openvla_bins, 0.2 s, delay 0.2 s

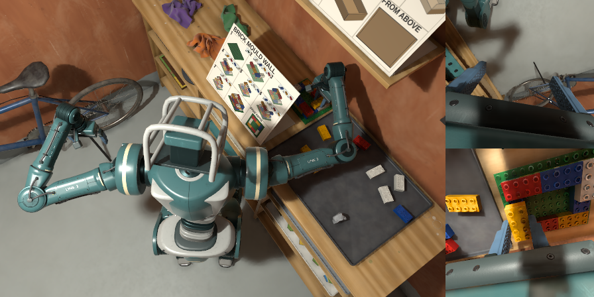R 413 -201 1460, 0 41 91, -53 -78 35, 31. L -518 -32 1342, 0 42 91, -100 -3 2, 110. Base. Camera 1320, 0 -42 -91

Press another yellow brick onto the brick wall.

128 129 130 128 128 128 52 128 128 128 128 128 128 255 128 128 128
